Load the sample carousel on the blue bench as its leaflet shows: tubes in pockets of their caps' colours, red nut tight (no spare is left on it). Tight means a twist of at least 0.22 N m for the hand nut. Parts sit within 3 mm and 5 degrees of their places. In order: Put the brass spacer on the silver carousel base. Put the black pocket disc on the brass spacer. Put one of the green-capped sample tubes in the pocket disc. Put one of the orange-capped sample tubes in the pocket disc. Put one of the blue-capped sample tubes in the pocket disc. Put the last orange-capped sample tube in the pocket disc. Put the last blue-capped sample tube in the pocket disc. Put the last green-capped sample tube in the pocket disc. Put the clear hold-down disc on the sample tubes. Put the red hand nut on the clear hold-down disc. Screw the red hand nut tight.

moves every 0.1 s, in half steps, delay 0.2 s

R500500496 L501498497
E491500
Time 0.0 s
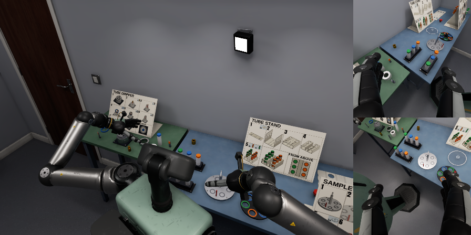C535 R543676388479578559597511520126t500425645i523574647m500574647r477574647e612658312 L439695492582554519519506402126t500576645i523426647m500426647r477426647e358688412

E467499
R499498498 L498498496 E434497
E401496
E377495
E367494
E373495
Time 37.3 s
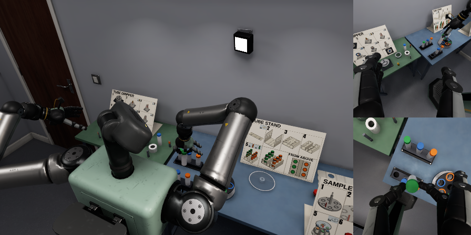C535 R506716471498595530600500506024t500478645i523591638m500520647r477590639e552608406 L373662479572554543548506412126t500576645i523426647m500426647r477426647e320656378

R608498488500520500500
R608498488500520500500
R608498488498520499500e556526458
R611498487499522497500e556534458
R608500488501522498500e554540457
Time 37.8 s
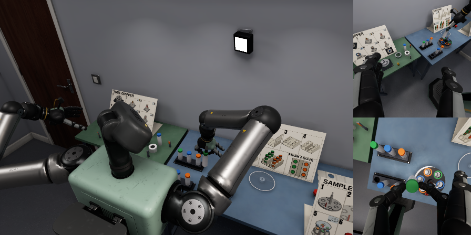C535 R535716468504596529599500487024t500478645i523591638m500520647r477590639e567609394 L373662479572554543548506412126t500576645i523426647m500426647r477426647e320656378

R606502487500520500500
R591514490500520500500
R569532491501520498500e529544489
R540558495501518498500
R518576496500518500500e512558519
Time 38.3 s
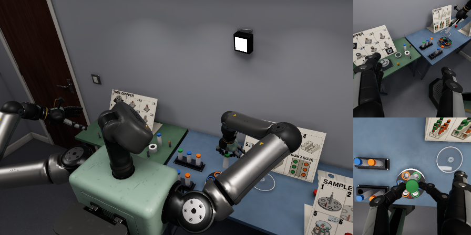C535 R561718466509596528595500468024t500478645i523591638m500520647r477590639e580618383 L373662479572554543548506412126t500576645i523426647m500426647r477426647e320656378

R505568498500514500500e510560519
R501548498
R500524496501502498500
R498506495
hold
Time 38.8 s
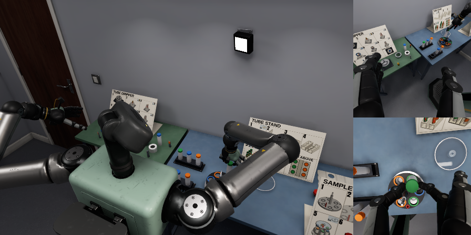C535 R565734466513596526591500458024t500478645i523591638m500520647r477590639e584633386 L373662479572554543548506412126t500576645i523426647m500426647r477426647e320656378

hold
R495508493
R490518490501500498500
R492524491
R494526494
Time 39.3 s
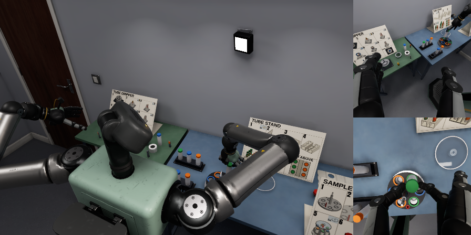C535 R564736465513595527591499458024t500478645i523591638m500520647r477590639e584633386 L373662479572554543548506412126t500576645i523426647m500426647r477426647e320656378

R498534495
R501538498
R501542498
R501538498503500499500
R500524496
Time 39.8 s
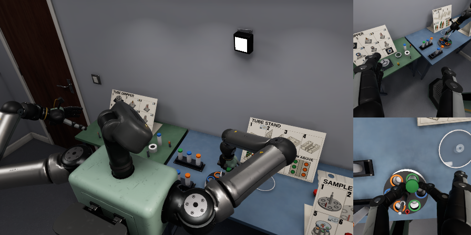C535 R563745465514595527591499458024t500478645i523591638m500520647r477590639e584638388 L373662479572554543548506412126t500576645i523426647m500426647r477426647e320656378

hold
hold
hold
R502502497499502502500t500505499m500492498
R502502497499504502500t500502500m500497500
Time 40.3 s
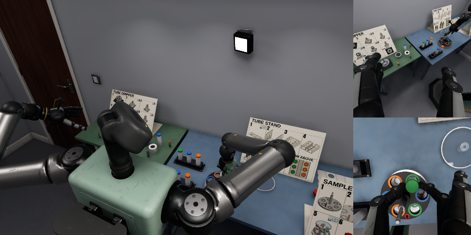C535 R563749465515595528591499457024t500478645i523591638m500520647r477590639e584641389 L373662479572554543548506412126t500576645i523426647m500426647r477426647e320656378

Rt500499500m500501500
R500500496
R500498496t500499500m500501500
R499492497t500499500
R498474499t500497500m500503500
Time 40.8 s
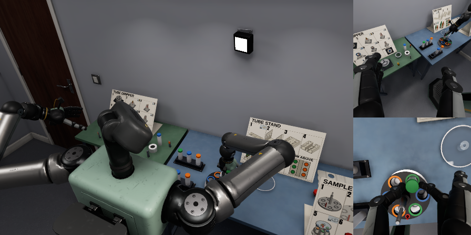C535 R563749465514595527590499456027t500477645i523591638m500522647r477590639e584641389 L373662479572554543548506412126t500576645i523426647m500426647r477426647e320656378

R494454503t500493500i500504497m500506500r500504497
R478438518500490500500t500491500i500507495m500509500r500506495
R460428535499478502500r500506495e477458519
R441442552499472502500i500505496r500508493e464464539
R429464563500470500500r500507494
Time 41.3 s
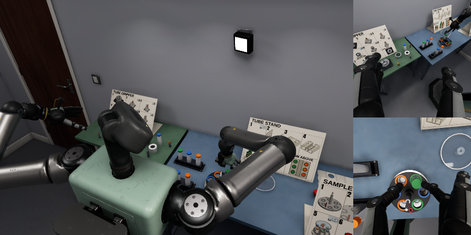C535 R560739467513595528592499461041t500470645i523596635m500529647r477594636e583637389 L373662479572554543548506412126t500576645i523426647m500426647r477426647e320656378

R422484568500470500500i500504497
R422494568500470500500i500504496r500503498
R422500568502470501500
R422506568503470502500i500504496
R429520561504472500500i500504496
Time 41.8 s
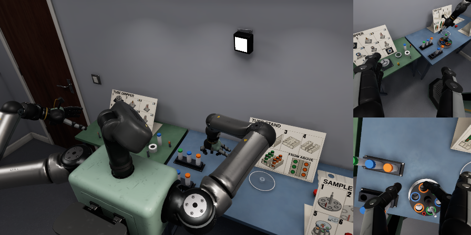C535 R540732486504595530599500488047t500467645i523599632m500532647r477603629e571632403 L373662479572554543548506412126t500576645i523426647m500426647r477426647e320656378

R439532551503476499500i500504496
R464538530503486499500
R486538513502494501500
R500524500
Ri500504496
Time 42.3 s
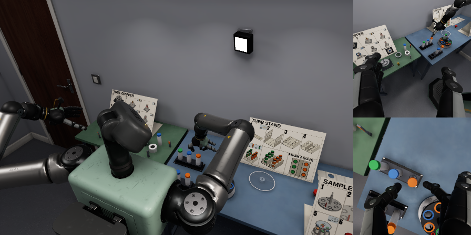C535 R524740499498595531600500508047t500467645i523599633m500532647r477602629e558638416 L372662479572554543548506412126t500576645i523426647m500426647r477426647e320656378

hold
R499498497
R499500497t500503499m500497499
R500516496t500506499m500494499
R502532492
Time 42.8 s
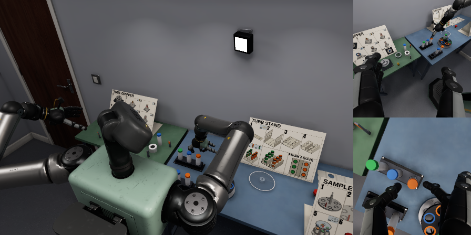C535 R524742499497595532600500508046t500467645i523598633m500532647r477602629e557640416 L373662479572554543548506412126t500576645i523426647m500426647r477426647e320656378

R502536492t500505500m500495500
R502528497t500504500m500496500
R500518496t500504500m500496500
Rt500504500m500496500
Rt500504500m500496500
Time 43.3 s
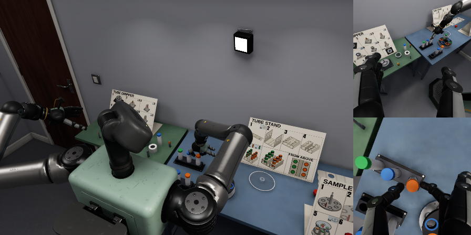C535 R524750499497595531600500508032t500474645i523598633m500524646r477602629e557645417 L373662479572554543548506412126t500576645i523426647m500426647r477426647e320656378

Rt500504500m500496500
Rt500504500m500501500
Rt500502500i500504497m500496499
R501498498t500504498i500501499m500491497r500496503
R501494498i500497502r500493506
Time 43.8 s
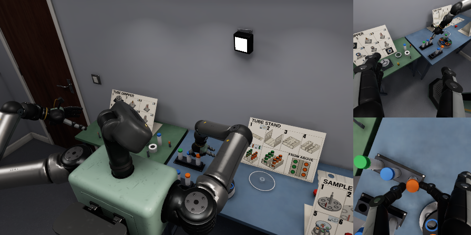C535 R524750498497595532600500508026t500478645i523598633m500522647r477602629e557645417 L373662479572554543548506412126t500576645i523426647m500426647r477426647e320656378

R502480497t500505498i500494505m500491497
R507462492t500505499i500494505m500492498r500494505
R520450477501498498500i500493505r500495504
R536450461501494498500i500496503r500496503
R554458446500492500500
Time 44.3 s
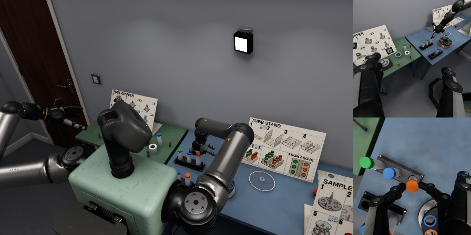C535 R525745498497595532600500508024t500478644i523594636m500520646r477595636e558643416 L373662479572554543548506412126t500576645i523426647m500426647r477426647e320656378

R568470433499490502500i500498501
R573478429499490502500i500499500
R573478429500490500500e558474427
R563480437500490500500i500497502
R554484446500492500500i500494503
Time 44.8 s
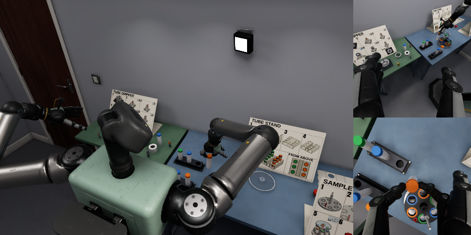C535 R541736482495595532599500516024t500478645i523589639m500520646r477592638e574634401 L373662479572554543548506412126t500576645i523426647m500426647r477426647e320656378

R535496462
R520506477498498499500
R510506490498498499500i500498501r500499501
hold
hold
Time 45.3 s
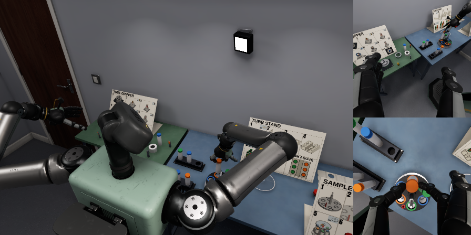C535 R551734472493595531598500521024t500478645i523584642m500520646r477592638e583631388 L373662479572554543548506412126t500576645i523426647m500426647r477426647e320656378

hold
hold
hold
hold
R502498497
